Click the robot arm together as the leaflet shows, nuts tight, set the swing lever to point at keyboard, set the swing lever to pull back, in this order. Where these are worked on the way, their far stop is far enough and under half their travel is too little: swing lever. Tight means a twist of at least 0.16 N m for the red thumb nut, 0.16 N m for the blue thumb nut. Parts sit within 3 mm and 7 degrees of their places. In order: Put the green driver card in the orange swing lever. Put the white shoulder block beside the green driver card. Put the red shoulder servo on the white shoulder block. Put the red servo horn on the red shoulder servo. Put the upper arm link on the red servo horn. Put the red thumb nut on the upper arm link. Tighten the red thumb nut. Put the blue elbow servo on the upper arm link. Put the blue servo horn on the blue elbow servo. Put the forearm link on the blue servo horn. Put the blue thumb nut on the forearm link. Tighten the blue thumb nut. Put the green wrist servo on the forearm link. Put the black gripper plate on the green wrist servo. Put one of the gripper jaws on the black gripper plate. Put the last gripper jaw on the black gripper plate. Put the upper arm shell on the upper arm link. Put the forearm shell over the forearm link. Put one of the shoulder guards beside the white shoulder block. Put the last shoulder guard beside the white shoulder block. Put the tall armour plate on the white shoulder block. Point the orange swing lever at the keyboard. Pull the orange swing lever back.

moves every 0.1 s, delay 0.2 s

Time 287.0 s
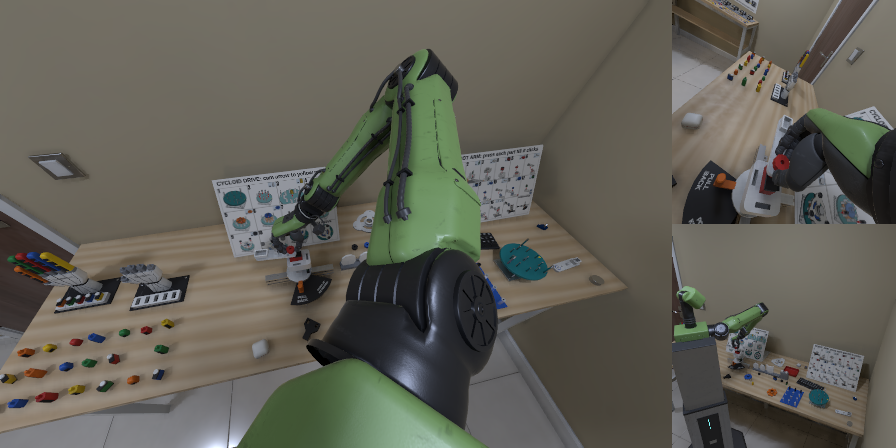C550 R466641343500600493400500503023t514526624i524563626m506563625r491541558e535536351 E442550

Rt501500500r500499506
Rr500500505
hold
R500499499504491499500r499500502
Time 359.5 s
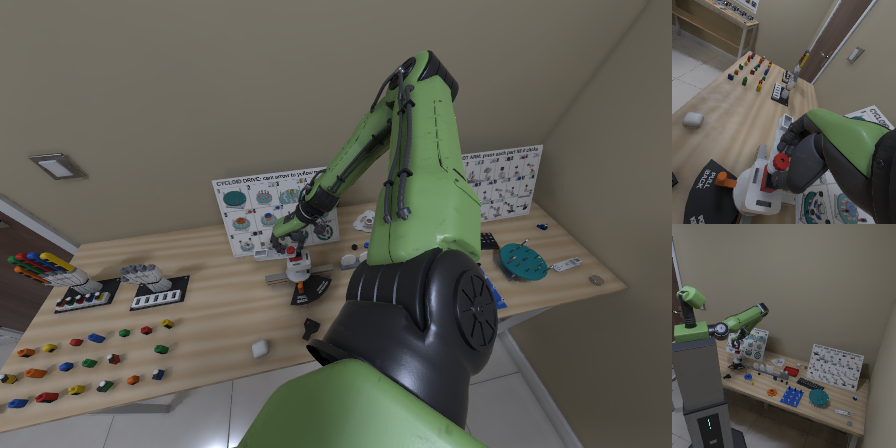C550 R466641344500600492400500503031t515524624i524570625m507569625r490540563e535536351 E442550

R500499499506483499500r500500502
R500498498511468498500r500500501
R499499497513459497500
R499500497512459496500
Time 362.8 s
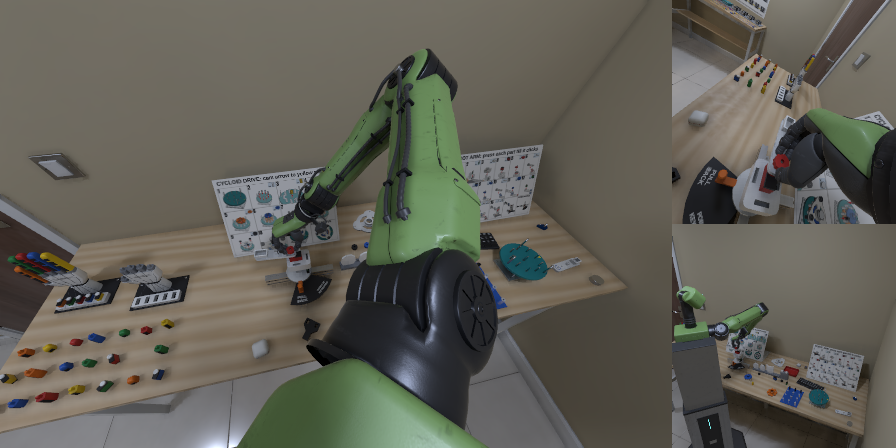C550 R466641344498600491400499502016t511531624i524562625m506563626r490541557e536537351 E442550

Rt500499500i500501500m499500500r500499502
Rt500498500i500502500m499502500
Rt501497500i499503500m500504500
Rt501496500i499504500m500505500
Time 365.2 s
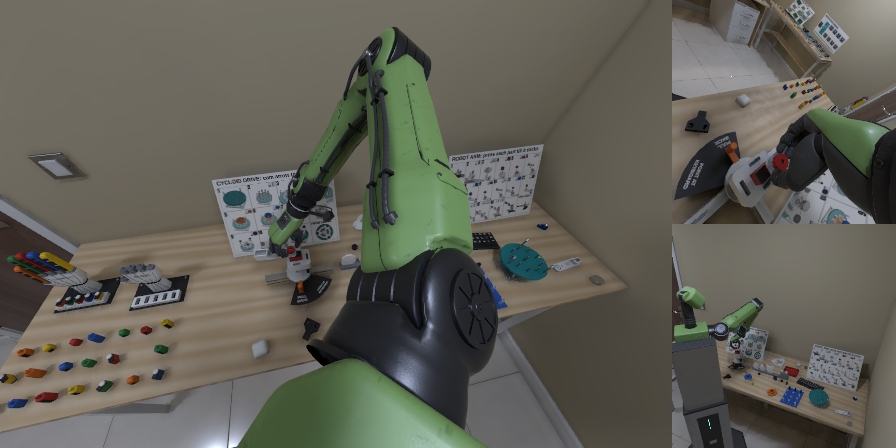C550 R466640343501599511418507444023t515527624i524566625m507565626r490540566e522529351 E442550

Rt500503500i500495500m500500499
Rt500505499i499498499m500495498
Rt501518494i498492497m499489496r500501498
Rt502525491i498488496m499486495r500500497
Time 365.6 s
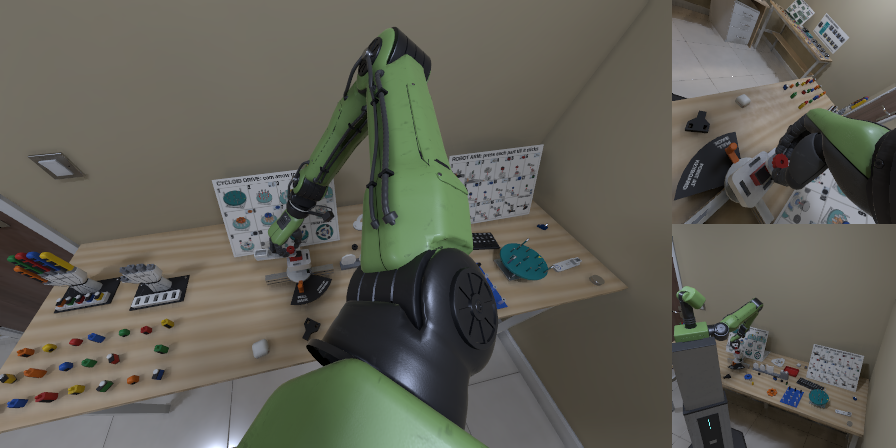C550 R466640343502599511418507444019t515529624i524563626m507564625r490540566e523529351 E442550

Rr500500497
R500499500m499486494r500500497
Rr500500497
Rt503523491i498489496r500500497
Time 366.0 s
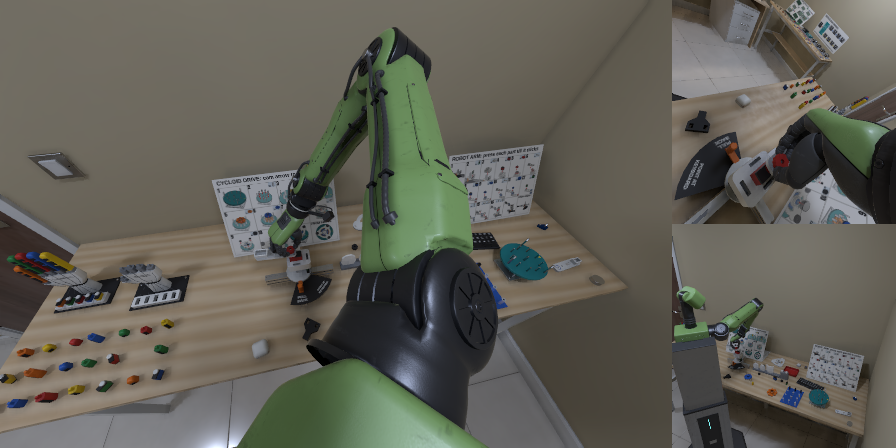C550 R466640343501599511418507444016t515531624i524562625m506562625r490540562e523529351 E442550

Rt503525490i498488495m500486494r500500497
Rt504528489i498486495m500484493r500501497
Rt504531486i497484494m500483492
R500499500500501500500t505533485m500482491r500501498
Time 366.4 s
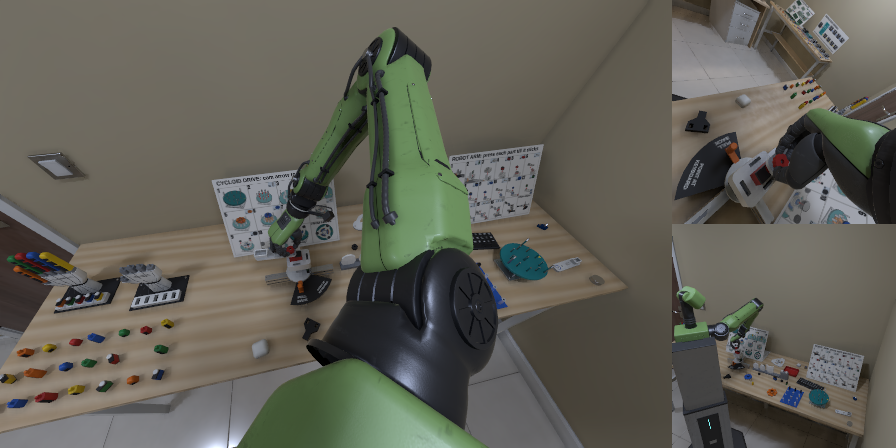C550 R466640343501599511418507444016t515531624i524561625m505562625r490541558e523529351 E442550

R500499500499505500500r500501499
R500500501498510500500
R500500501498513501500r500501499
R500500501498513501500
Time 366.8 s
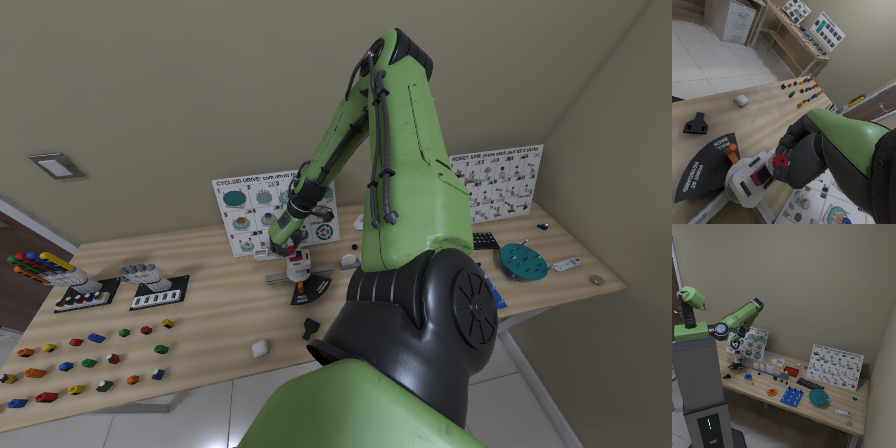C550 R466640343502600509414506449016t514532624i524562625m507563625r490542556e524530351 E442550

R500500501497513501500
R500500501497513500500
R500501502496513500500
R500500502496512501500t510532485m498480490
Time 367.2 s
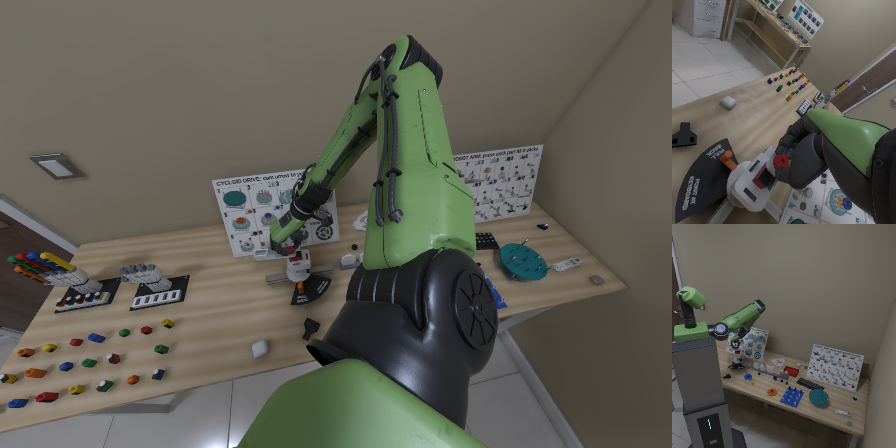C550 R466641343502600505406504465015t511532623i524561625m507564626r490543556e528532351 E442550

R500500502498508501500
hold
hold
R498501502501504499500
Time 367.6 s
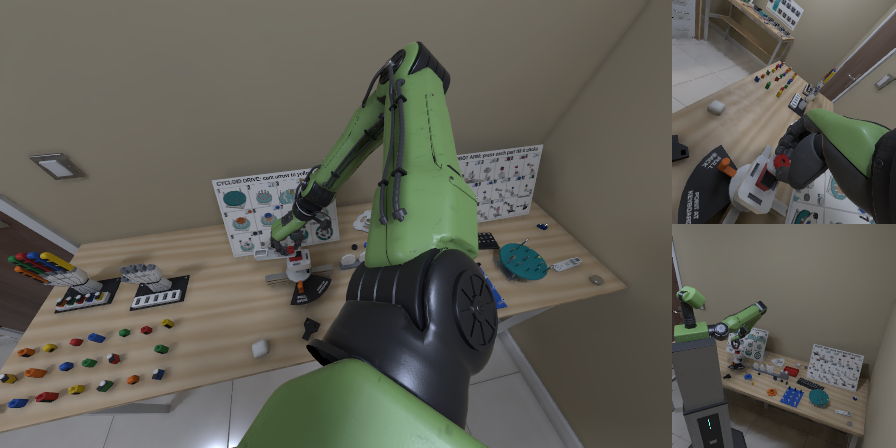C550 R466641343501600501403502476015t513532623i524561625m506564626r490543556e531533351 E442550

R498501502501508498500
R498501502499510499500t509532485i497484493m499480491
R499501503498509500500
hold
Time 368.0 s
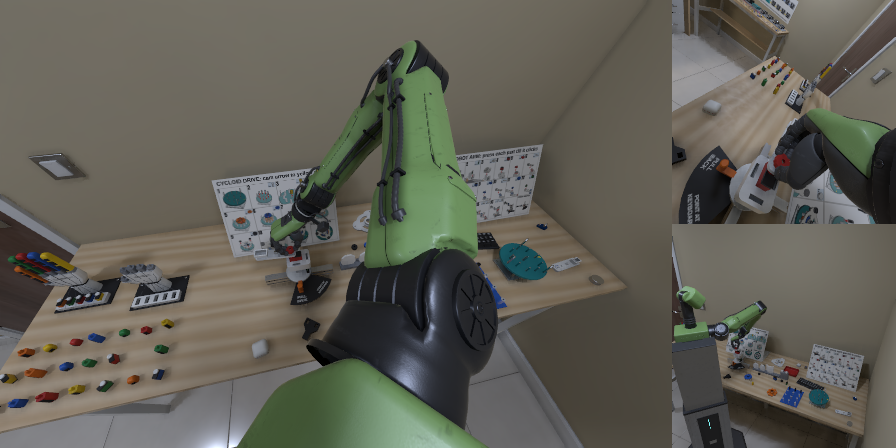C550 R466641344503600500401503484015t513532623i524560625m505563625r490543556e530533351 E442550

R499500502
R499500502500501500500t511532485
hold
hold
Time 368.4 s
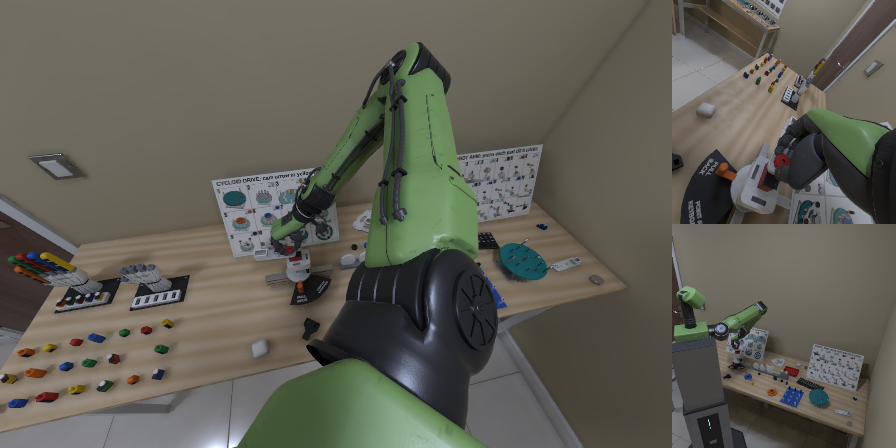C550 R466641343502600499401502488014t513532623i525559624m504562625r490543556e531534351 E442550

R499500502502497499500
R499500501504492499500
R498500501505490499500
R498500501504490499500
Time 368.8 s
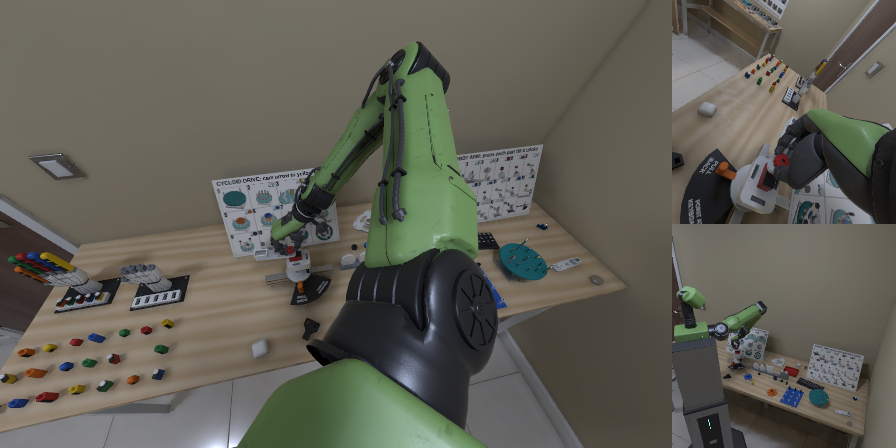C550 R466641343503600501402503483014t515532623i525560624m504561625r490543556e530533351 E442550

R499500501502494499500m501484493
Rt505526490i497488496m501488495
R499500501t501509498i499496499m501496499
Rt499499500i500501500m500501500
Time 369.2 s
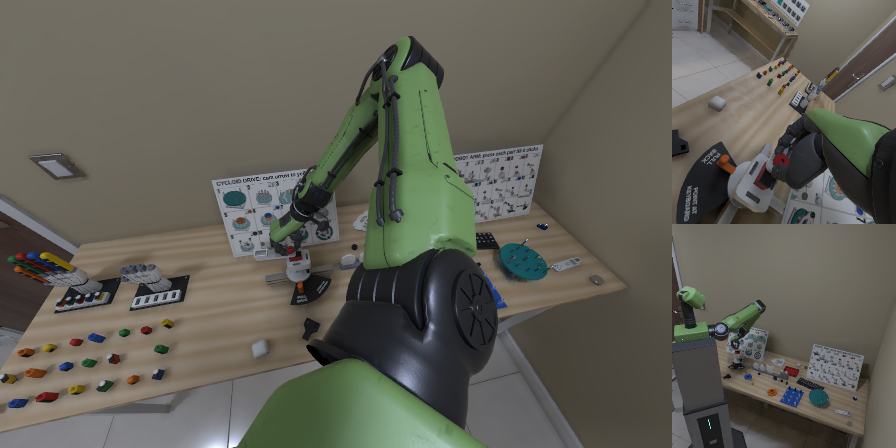C550 R466641344504600504404505474014t518531624i525560625m504561625r490543556e528532351 E442550

Rt499498500i500502500m499502500
Rt500498499i500503499m499503499
Rt500497500i500504500m499504500
Rt499495500i500507500m501506500r500498504
Ri499506501m502505500r500497506
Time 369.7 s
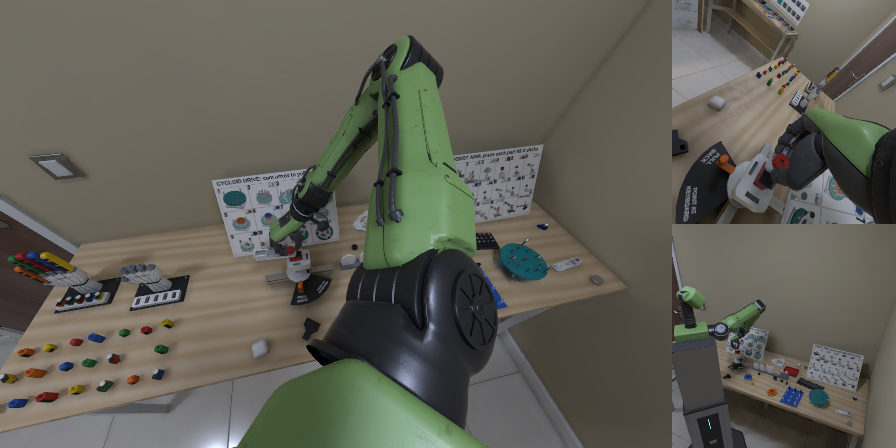C550 R466641344504600505403505474021t517528624i526563624m504563625r490543556e528532351 E442550

Rt498498500i498503501r500498508
hold
Ri499500500m501501500r500500504
hold
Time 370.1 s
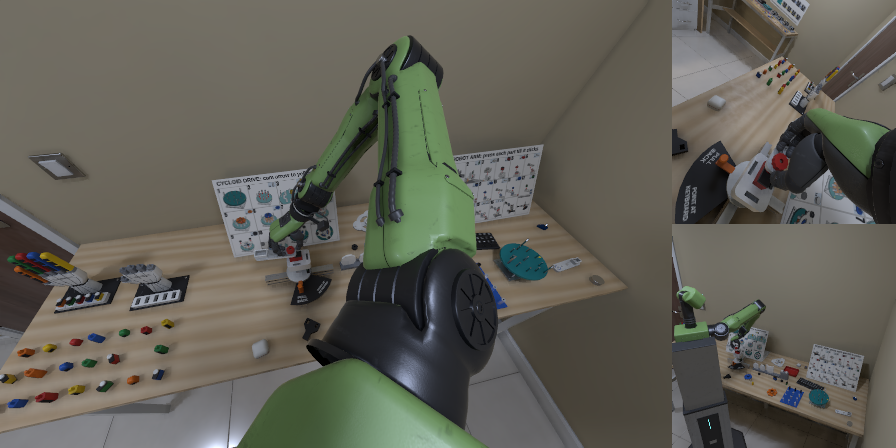C550 R466641344504600505403505474031t515523624i524570625m505569625r490540563e528532351 E442550

hold
hold
R501499498504481500500
R501498498507465499500
R500498499505472499500
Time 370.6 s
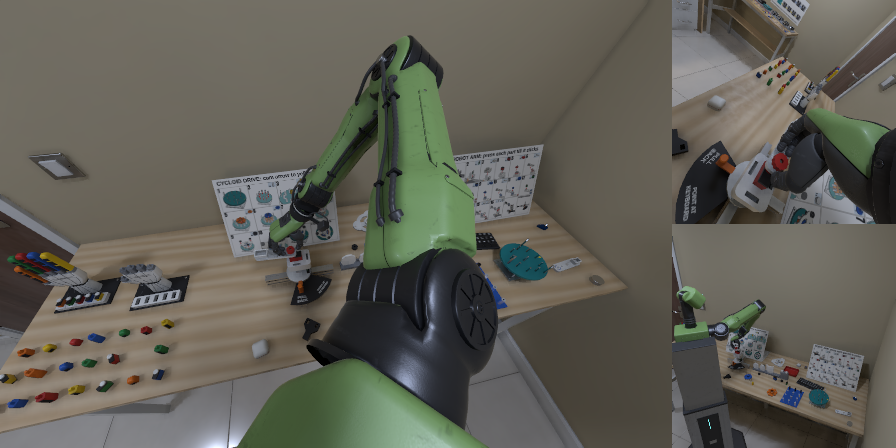C550 R466641344504600505404505472031t515524624i524570625m506570625r490540566e527531351 E442550

hold
R501500499
hold
hold
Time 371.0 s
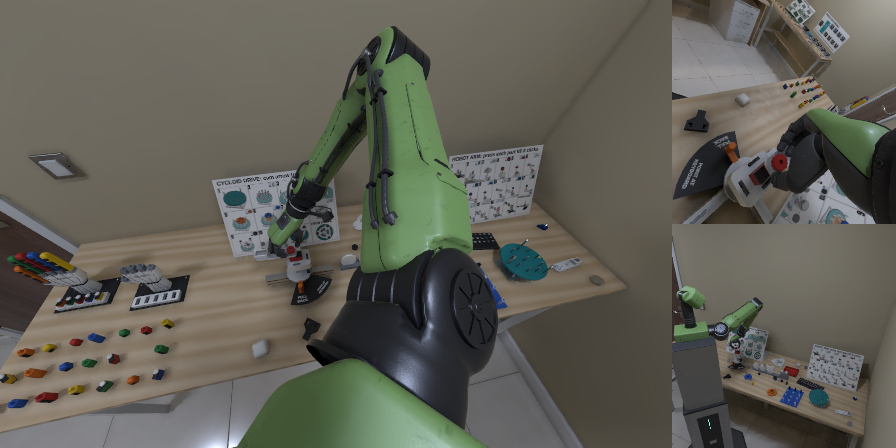C550 R466640343502599512418508444031t515524624i524570625m506570625r490540566e522529351 E442550

R500500500500500500500
R500501500t500503500i500496500m500496500
Rt500504500
R501500500i500495500m500496500
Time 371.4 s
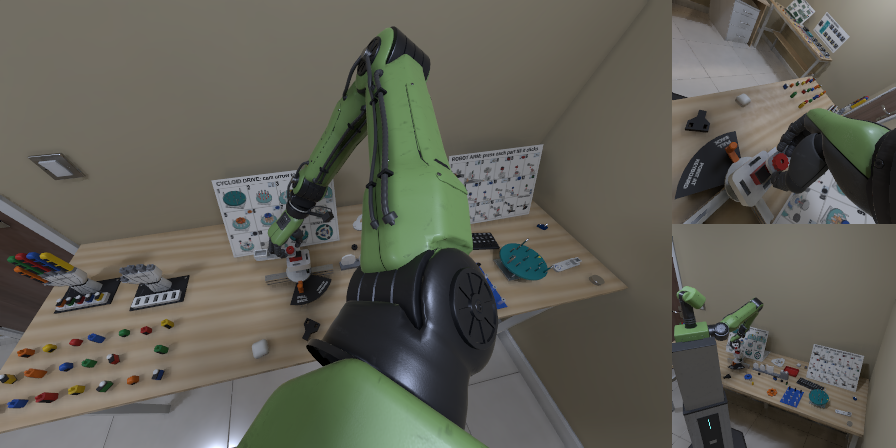C550 R466640343502599512418508444031t515524624i524569625m506570625r490540566e522529351 E442550

Rt500503500i500495500m500496500
Rt500503500i500495500m500496500
Rt500503500i500501500m500501500
Rt500503501i500501500
